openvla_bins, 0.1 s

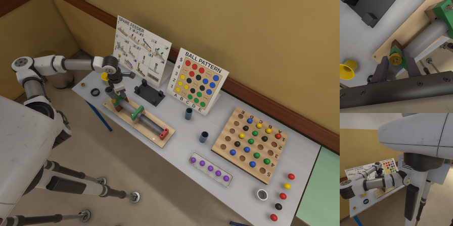R -270 -118 1041, 1 45 89, 38 82 -42, 36. Base. Camera 1770, -1 -46 -89

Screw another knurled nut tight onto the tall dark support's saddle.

128 128 128 128 110 93 83 128 128 128
